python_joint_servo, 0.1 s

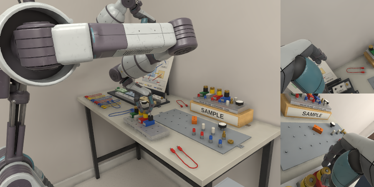R joints 105 16 -115 114 -114 105 -20, 553 -8 946, 3 -5 -100, 51 -86 5, 15, tips 21 40 152, 34 76 154, 9 74 154. L joints 91 35 -45 102 52 -105 45, 752 159 1326, 0 0 -100, -100 0 0, 119, tips 22 14 152, 30 -130 154, 6 -130 154. Torso joints 535. Camera -126 -869 1372, 58 76 -29, 78 -62 -7
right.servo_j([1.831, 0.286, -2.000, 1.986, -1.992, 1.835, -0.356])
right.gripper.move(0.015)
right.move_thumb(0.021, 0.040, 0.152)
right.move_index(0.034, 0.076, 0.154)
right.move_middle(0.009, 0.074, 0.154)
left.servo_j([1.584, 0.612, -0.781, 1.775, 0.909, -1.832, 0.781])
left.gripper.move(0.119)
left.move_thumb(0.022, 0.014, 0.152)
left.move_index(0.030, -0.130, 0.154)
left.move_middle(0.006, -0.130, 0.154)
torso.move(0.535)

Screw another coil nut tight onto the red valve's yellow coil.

right.servo_j([1.865, 0.211, -2.019, 1.806, -1.636, 1.845, 0.001])
right.gripper.move(0.000)
right.move_thumb(0.023, 0.047, 0.150)
right.move_index(0.033, 0.073, 0.153)
right.move_middle(0.008, 0.070, 0.152)
left.servo_j([1.586, 0.608, -0.782, 1.774, 0.908, -1.833, 0.783])
